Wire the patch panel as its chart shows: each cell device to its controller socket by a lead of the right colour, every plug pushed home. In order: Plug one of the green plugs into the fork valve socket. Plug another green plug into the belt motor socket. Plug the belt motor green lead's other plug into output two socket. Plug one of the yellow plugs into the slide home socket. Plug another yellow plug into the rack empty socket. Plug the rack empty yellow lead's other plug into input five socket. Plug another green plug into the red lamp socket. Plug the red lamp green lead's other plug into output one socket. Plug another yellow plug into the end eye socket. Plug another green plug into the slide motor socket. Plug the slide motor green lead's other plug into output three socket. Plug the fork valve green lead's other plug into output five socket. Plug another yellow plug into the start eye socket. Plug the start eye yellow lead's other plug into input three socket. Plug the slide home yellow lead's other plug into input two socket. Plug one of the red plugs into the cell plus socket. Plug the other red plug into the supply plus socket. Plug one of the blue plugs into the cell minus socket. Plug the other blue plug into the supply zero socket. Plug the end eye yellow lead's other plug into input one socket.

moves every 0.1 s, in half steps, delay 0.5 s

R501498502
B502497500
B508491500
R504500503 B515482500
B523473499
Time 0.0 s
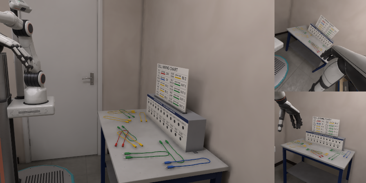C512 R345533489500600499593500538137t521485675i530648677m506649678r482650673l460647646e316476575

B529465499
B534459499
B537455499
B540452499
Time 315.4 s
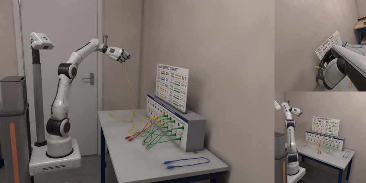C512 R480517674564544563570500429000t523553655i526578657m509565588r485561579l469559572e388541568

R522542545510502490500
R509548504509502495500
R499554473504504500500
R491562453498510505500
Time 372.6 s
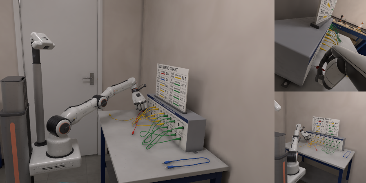C512 R521636666526596508527500404000t525553654i526578657m509565588r486562579l468560572e430597610

R495500496507502476500t503517491i504484491
R493498495511502469500t503519489i504482489
R491500496511500465500t502520489i498481488
R491500496511500465500t504520488
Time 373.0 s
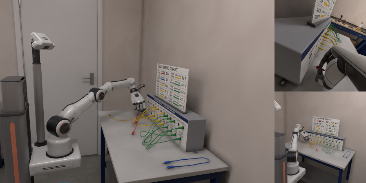C512 R519636665528596508527500404000t525553654i526578657m509565588r486562579l468560572e427587608

R494502497509502466500i502482488
R495500496508502473500
R496502497506500481500t505518490i501484490
R497498499503500489500t505520488i502482488
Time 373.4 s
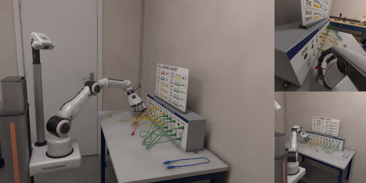C512 R519636665549586514527501404000t523553654i528578657m509565588r486562579l468560572e418570601

Rt505519489i502483489
Rt505515492i502487492m500500499r500500499
R500498496t505510495i501491495m500500498r500501498l500500499
Rt504509495i500492495m500500499r500500499
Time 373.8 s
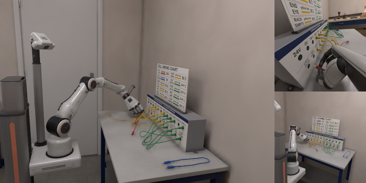C512 R519636665566573519526502404000t523553654i528578657m509565588r486562579l468560572e413565598

R499498498502500499500m500500501l501500500
Rr499499501
hold
hold
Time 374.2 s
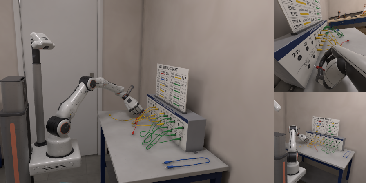C512 R519636665567572519526502403000t524553654i528578657m509565587r486562578l468560571e413565598

R501496497496500509500
R504494498494500519500
R506494499494500523500t503511495i502490495l501499501
R504494500493498522500t502509496i501492496
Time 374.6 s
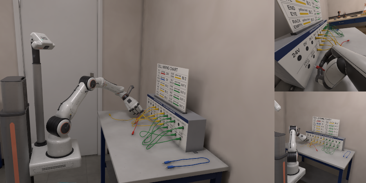C512 R519636665567572520526502404000t524553654i526578656m509565588r485561579l468560571e413564598

R507494501495498521500
R507494501495500521500
R504496500494500519500t503510495i502491495
R504496500495498516500t503512494i502489494
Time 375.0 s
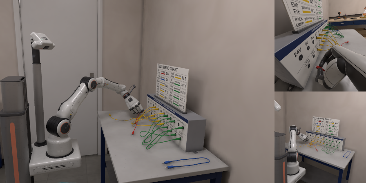C512 R519636665558579517526501403000t524553654i526578656m509565588r485561579l468560572e415567599

R506494499497498515500t503514493i502487493
R506494499497500515500t503510495i502491495r500501499l500501499
R506496499496500514500t502509496i501492496l500501500
R504498500497500511500t503511494i502490494
